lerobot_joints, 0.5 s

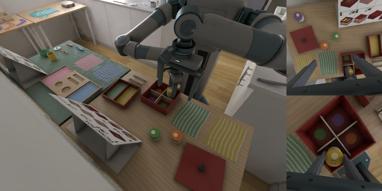R joints 73 18 -89 122 -105 95 -31, 429 -5 65, -1 -1 -100, -72 -70 1, 58. L joints 98 23 -79 88 -83 104 -114, 638 91 315, 0 0 -100, 0 -100 0, 128. Torso joints 671. Base. Camera 1022 235 722, -52 -42 -75, -61 79 -3
{"right_j1.pos": 73.2, "right_j2.pos": 17.7, "right_j3.pos": -88.8, "right_j4.pos": 121.5, "right_j5.pos": -105.5, "right_j6.pos": 95.2, "right_j7.pos": -31.4, "right_grip.pos": 46, "left_j1.pos": 98.2, "left_j2.pos": 22.7, "left_j3.pos": -79.2, "left_j4.pos": 87.5, "left_j5.pos": -83.0, "left_j6.pos": 104.2, "left_j7.pos": -113.6, "left_grip.pos": 100, "t1.pos": 670.5, "forward.pos": 0.0, "left.pos": 0.0, "turn_left.pos": 0.0}

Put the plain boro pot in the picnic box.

{"right_j1.pos": 72.3, "right_j2.pos": 17.7, "right_j3.pos": -89.6, "right_j4.pos": 120.9, "right_j5.pos": -106.9, "right_j6.pos": 94.5, "right_j7.pos": -31.8, "right_grip.pos": 43, "left_j1.pos": 98.2, "left_j2.pos": 22.7, "left_j3.pos": -79.2, "left_j4.pos": 87.5, "left_j5.pos": -83.0, "left_j6.pos": 104.2, "left_j7.pos": -113.6, "left_grip.pos": 100, "t1.pos": 670.5, "forward.pos": -0.1, "left.pos": -0.1, "turn_left.pos": 0.0}
